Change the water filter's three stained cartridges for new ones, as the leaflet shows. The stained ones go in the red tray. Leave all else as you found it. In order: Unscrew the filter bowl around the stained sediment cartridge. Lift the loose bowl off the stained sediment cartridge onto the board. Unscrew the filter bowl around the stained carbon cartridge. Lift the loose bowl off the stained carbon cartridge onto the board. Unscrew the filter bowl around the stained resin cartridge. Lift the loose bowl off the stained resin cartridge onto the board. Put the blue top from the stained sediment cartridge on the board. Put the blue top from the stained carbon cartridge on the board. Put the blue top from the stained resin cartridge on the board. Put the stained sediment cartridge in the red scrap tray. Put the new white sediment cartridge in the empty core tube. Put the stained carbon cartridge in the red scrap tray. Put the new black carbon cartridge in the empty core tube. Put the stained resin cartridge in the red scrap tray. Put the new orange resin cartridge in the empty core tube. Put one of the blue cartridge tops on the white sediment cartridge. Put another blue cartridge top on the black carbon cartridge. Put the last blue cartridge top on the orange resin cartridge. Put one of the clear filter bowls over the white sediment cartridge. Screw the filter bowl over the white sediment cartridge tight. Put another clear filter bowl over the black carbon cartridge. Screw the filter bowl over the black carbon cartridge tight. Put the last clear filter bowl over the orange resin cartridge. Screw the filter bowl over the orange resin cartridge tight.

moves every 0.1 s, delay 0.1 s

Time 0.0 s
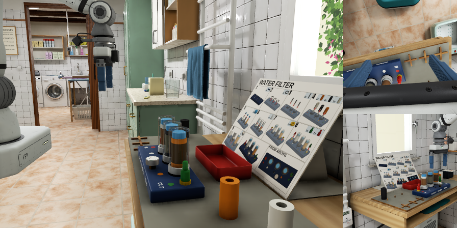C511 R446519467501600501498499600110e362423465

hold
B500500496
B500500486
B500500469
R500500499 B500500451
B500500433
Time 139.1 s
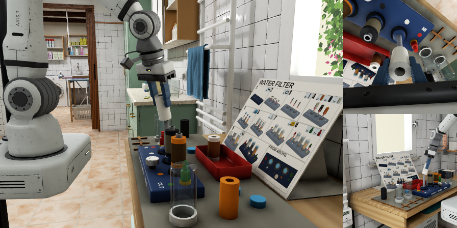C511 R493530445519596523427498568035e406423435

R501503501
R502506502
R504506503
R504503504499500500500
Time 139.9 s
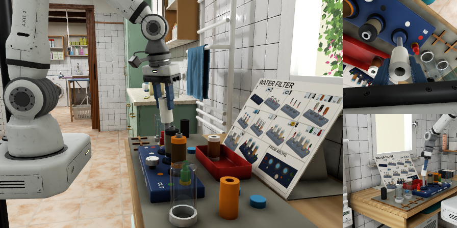C511 R496532448507599509427499569035e416423436

R501501501491500507500
R500500500497500503500
hold
R500500500
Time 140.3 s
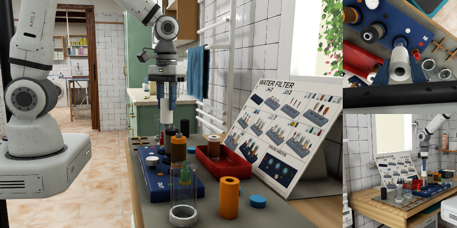C511 R496533448500600501427499569035e420424438

hold
hold
hold
R499509500
R499519500
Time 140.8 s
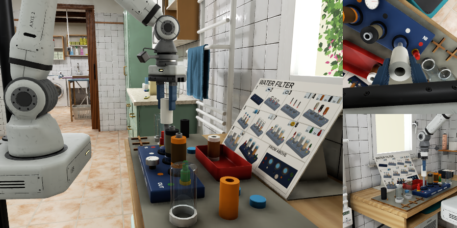C511 R496533448500600501427499569035e420424438

R499526500
R500528499
R500527499
R501525499
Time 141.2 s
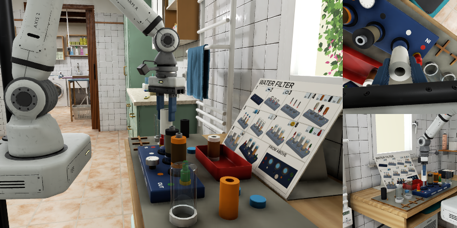C511 R496544448500600501427499569035e429426439

R500521499
R500516499500500500518
R500508499
hold
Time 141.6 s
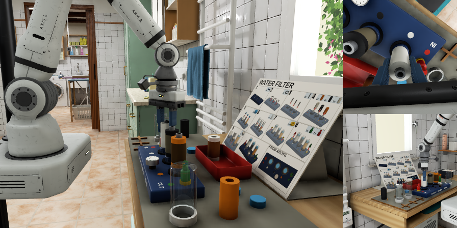C511 R496552448500600502427498569035e434428439

hold
hold
hold
hold
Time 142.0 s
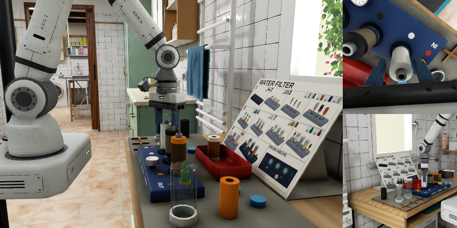C511 R496553447500600502427499569053e434428439

hold
R500487501500501500500
R500474501500503500500
R500466500500505500500
R500466496500506500500
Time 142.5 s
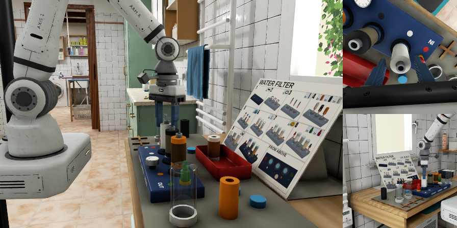C511 R496544448500600502430499572053e427426438

R503473486500507500500
R505482474500507500500
R508492463500507500500
R509500458500507500500
